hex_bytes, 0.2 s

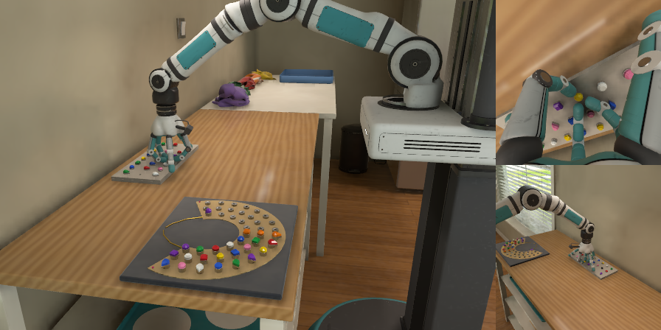R -245 427 1215, 0 100 0, -100 0 10, 22, tips 0 -19 133, 112 -37 129, 11 15 133, -11 15 133, -113 -37 129. Base. Camera 444, 0 34 94, 100 1 0

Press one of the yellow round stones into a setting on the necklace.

8077F980E800800800DC7800800800800800800800800800800800800800800800800800800
